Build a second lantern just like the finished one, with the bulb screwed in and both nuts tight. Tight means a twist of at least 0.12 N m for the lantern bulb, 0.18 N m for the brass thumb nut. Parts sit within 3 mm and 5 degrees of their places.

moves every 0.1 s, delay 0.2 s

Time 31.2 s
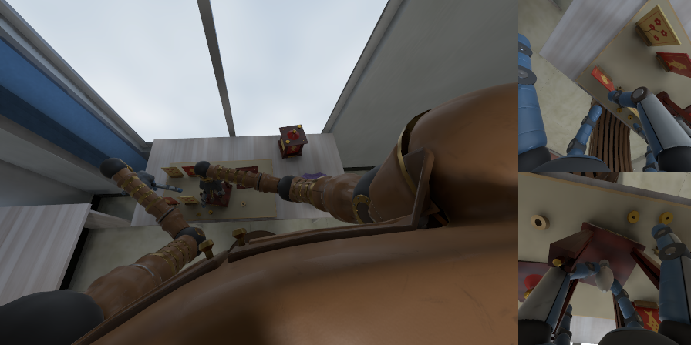C564 R435757339499600499416500555030t500475678i616500677m500524679r380500676e533668307 L360724324500600500496500600024t500522679i645500658m500479679r355500658e439673257

Rt500501500m500499500r501500500
Rt500499500m500501500r499500500
Rt500498500m500502500r499500500
Rt500498499m500502499
Rt500497500m500503500
Rm500503500
Ri509500496m500504500r493500496
Rt500499500i517500491r486500491
Rt500499500i517500490r481500487
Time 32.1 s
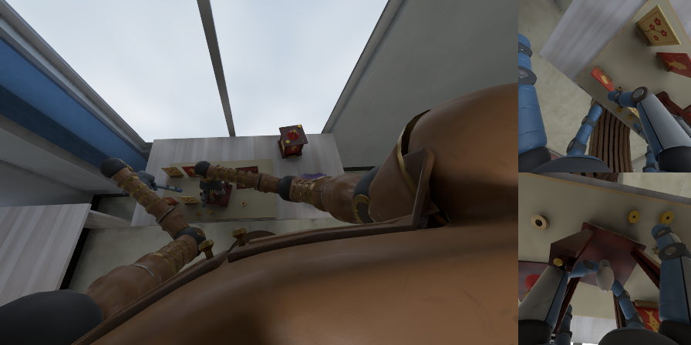C564 R435757339499600499416500555038t500471679i616500677m501529679r380500676e533668307 L360724323500600500496500600024t500522679i645500658m500479679r355500658e439673257

Ri514500491r482500487
Ri512500491r487500490
Ri511500491
Ri506500495r496500497
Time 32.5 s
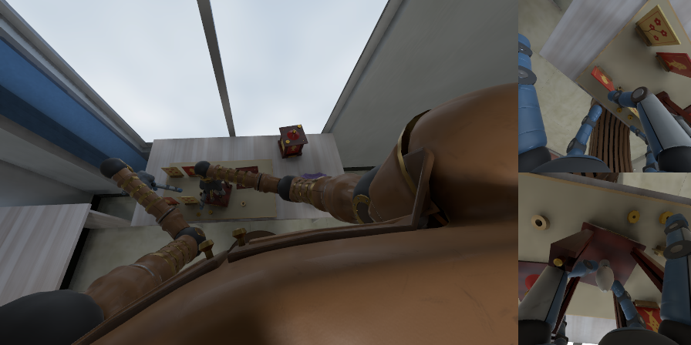C564 R435757339499600499416500555041t500470679i636500666m501531679r360500663e533668307 L360724324500600500496500600024t500522679i645500658m500479679r355500658e439673257

Ri505500496
R501499499500495500500t500501499i505500495m499497499
R500500499501483500500t500505498i502500498m499493497r503500502
R500500499501473500500t500501499i503500497m500498499r500499500
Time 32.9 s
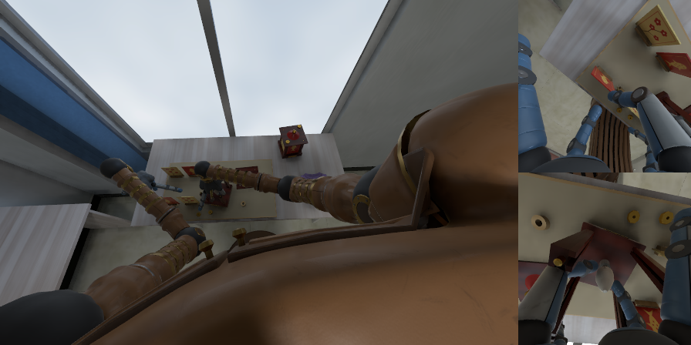C564 R435756338500600499415500552041t500470678i643500661m500531679r354500658e533668308 L360724324500600500496500600024t500522679i645500658m500479679r355500658e439673257

R501499499500467500500t500503499i502500498m500495498r502500502
R501498500500465500500t500497502i503500497m500503502r498500498e502492517
R501498500500468500500m500503502
R502499500500477500500i503500497
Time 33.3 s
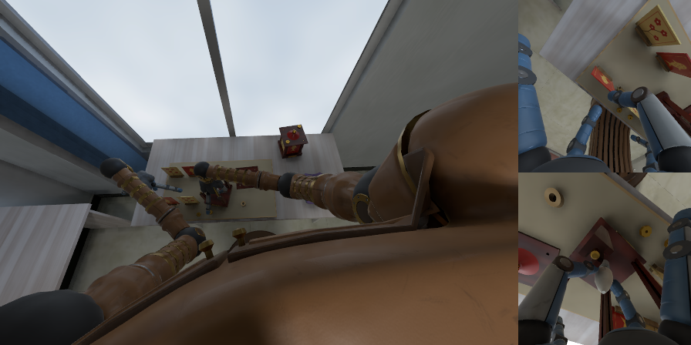C564 R434757338500600500400500507034t500472678i640500663m500526677r355500659e534666312 L360724324500600500496500600024t500522679i645500658m500479679r355500658e439673257

R502499500499489500500i503500497r495500496
R501499500i503500497r495500496
Ri504500497
hold
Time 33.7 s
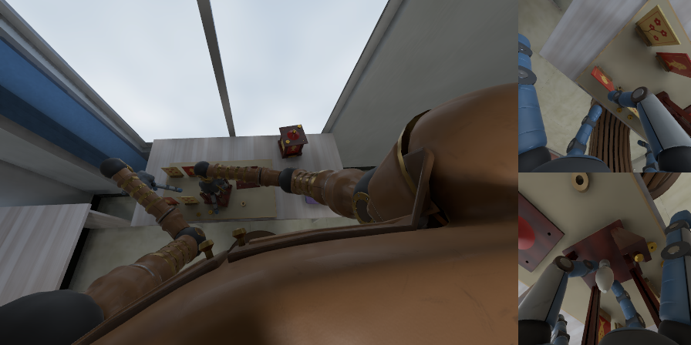C564 R435756339500600500401500485040t500470679i638500665m500529679r356500660e534664315 L360724323500600500496500600024t500522679i645500658m500479679r355500658e439673257

R501499499t500506500i508500493m500495500
hold
Rt500506500m500495500
Rt500501499m500495500
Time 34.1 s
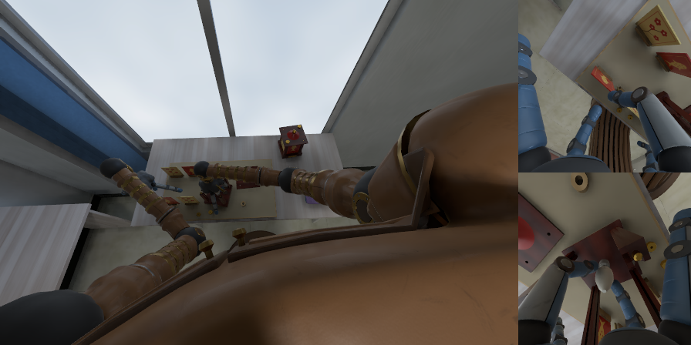C564 R435756338500600500401500486033t500474680i642500661m500526679r354500657e534664315 L360724323500600500496500600024t500522679i645500658m500479679r355500658e439673257

Rt500503499m500499500
Rt500506497i502500498m500494497r502500502
Rt500509496i498500502m500491495r506500506
Ri494500505r507500506
Ri492500506r508500506
